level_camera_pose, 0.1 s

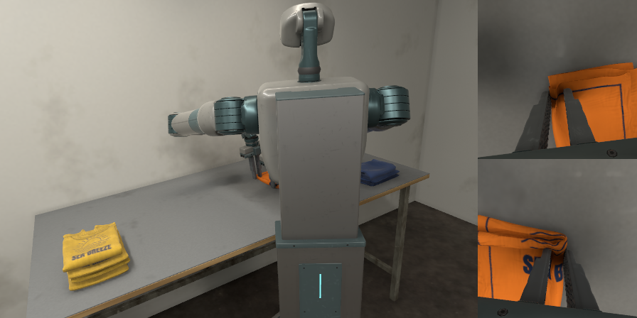R 122 650 1405, 3 100 7, -84 7 -54, 20. L 42 650 1524, 8 100 1, 84 -7 54, 20. Base. Camera 665, -3 34 94, 100 8 0
R530663601503600507416507446020 L510662631508600501584493554020 B500500500

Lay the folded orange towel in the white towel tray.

R532663602505600508416509447014 L511663632509600501584491554013
